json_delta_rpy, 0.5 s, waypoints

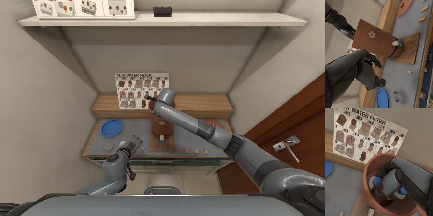R 567 39 330, -12 30 -95, 98 -14 -17, 18, tips 17 22 123, 26 69 125, 6 44 75, -13 40 66. L 365 165 253, 34 30 -89, -81 58 -12, 20, tips 17 -21 124, 26 -72 125, 6 -44 74, -13 -40 66. Base. Head 0 50. Camera 127 0 875, 64 0 -77, 0 -100 0

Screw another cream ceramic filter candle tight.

{"right": {"position": {"x": 2.1, "y": 0.5, "z": 0.6}, "rotation": {"roll": 0.1, "pitch": 0.0, "yaw": 19.9}, "thumb": {"thumb_x": -0.1, "thumb_y": -0.1, "thumb_z": 0.0}, "index": {"index_x": 0.1, "index_y": -0.1, "index_z": 0.0}, "middle": {"middle_x": 0.0, "middle_y": 0.1, "middle_z": -0.7}, "ring": {"ring_x": -0.2, "ring_y": -0.3, "ring_z": -0.3}}, "left": {"position": {"x": 0.2, "y": -0.1, "z": -0.1}, "thumb": {"thumb_x": -0.2, "thumb_y": 0.6, "thumb_z": 0.0}, "index": {"index_x": 0.4, "index_y": -0.7, "index_z": 0.0}, "middle": {"middle_x": 0.0, "middle_y": -0.1, "middle_z": -0.1}, "ring": {"ring_x": -0.3, "ring_y": -0.8, "ring_z": -0.7}}, "head": {"pan": 0.2, "tilt": 0.0}}
